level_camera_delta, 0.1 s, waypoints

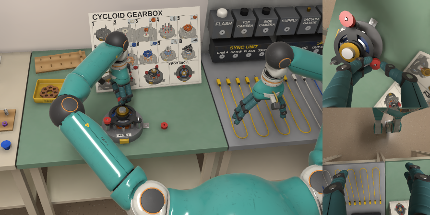R 333 875 817, 0 100 0, -99 0 -13, 126, tips 0 -75 146, 12 74 147, -12 74 147. L -107 990 996, 2 100 -3, -57 3 82, 16, tips 0 17 145, 12 -16 146, -12 -16 146. Base. Camera 1081, 3 72 69, 100 -4 0

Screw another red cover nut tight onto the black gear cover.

R500500500 L501500501500608500485t500484493i500512495m500512495 B500500500
